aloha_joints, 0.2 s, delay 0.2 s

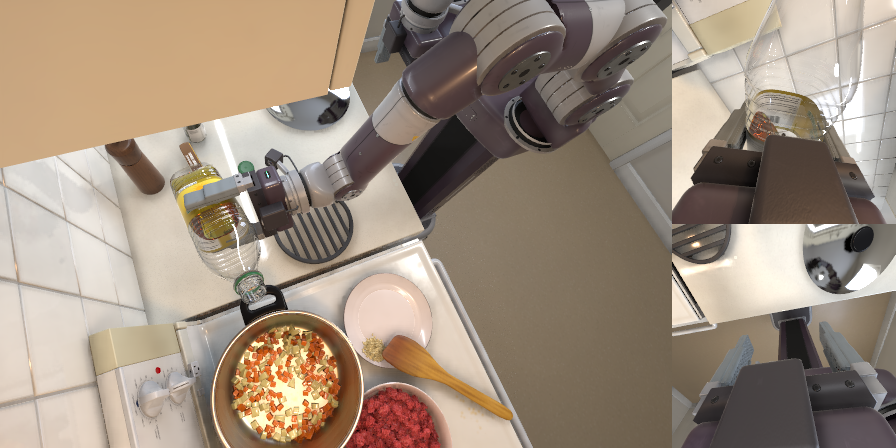R joints -42 9 7 125 0 39 42, 287 12 224, 0 0 -100, 0 -100 0, 94. L joints -1 41 31 85 1 -63 60, 687 183 215, 100 0 -8, 7 -49 87, 80. Torso joints 829. Camera 643 380 706, -26 -25 -93, -91 38 16
[-0.018, 0.722, 0.544, 1.480, 0.023, -1.093, 1.053, 0.85, -0.729, 0.163, 0.127, 2.173, 0.000, 0.679, 0.729, 1.00, 0.829]

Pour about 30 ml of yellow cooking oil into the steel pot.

[0.106, 0.752, 0.557, 1.453, -0.117, -1.157, 1.367, 0.75, -0.729, 0.162, 0.127, 2.174, -0.001, 0.678, 0.730, 1.00, 0.829]
